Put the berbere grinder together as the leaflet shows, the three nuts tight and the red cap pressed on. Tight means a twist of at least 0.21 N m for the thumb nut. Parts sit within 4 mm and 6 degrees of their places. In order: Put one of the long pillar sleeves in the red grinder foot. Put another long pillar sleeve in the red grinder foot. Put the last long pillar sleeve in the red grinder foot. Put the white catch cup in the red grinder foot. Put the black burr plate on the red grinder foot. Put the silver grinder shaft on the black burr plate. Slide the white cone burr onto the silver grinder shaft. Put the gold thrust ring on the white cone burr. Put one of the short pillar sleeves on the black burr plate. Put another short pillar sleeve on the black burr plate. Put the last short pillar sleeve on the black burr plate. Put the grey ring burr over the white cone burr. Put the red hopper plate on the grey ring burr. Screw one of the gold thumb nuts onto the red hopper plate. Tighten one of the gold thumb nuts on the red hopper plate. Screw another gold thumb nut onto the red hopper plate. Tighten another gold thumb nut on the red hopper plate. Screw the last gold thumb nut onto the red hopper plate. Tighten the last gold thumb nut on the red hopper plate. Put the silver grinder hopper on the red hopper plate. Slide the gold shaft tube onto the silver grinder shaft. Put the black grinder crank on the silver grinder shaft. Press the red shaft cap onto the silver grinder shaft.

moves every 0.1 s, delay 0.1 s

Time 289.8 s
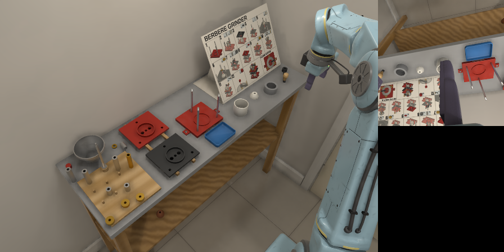C548 R589649420500600500428499431072e580578341

hold
B505500500
B518500500
B533500500
B544500500
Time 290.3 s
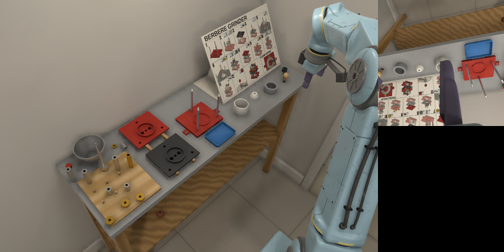C548 R587649423500600500428499431072e578578343

B546499500
B538499501
B523500501
hold
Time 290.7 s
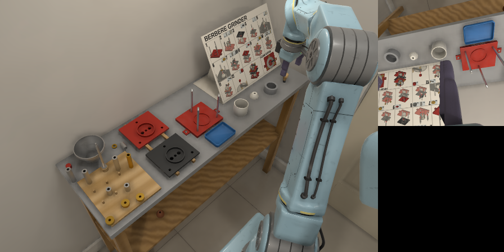C548 R573649437500600499428499431072e566578357

hold
hold
hold
hold
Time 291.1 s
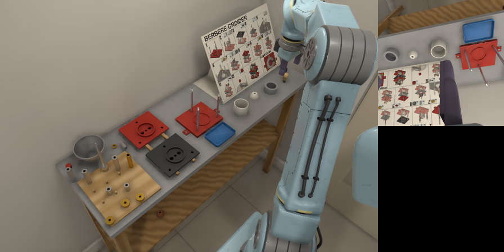C548 R573649437500600499428499431072e564578358

hold
R492500498499502499500
R482501495498505498500
R470504492497508498500
R463509490497510497500
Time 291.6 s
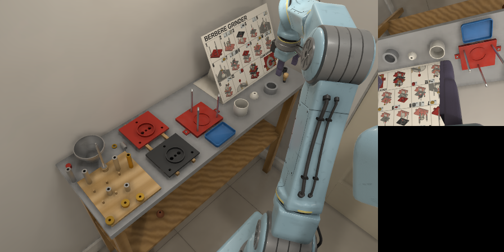C548 R568649436502600498424500434072e561578358

R457514489496512497500
R453515487495513497500
R453516487494513497500
R451517487494513497500
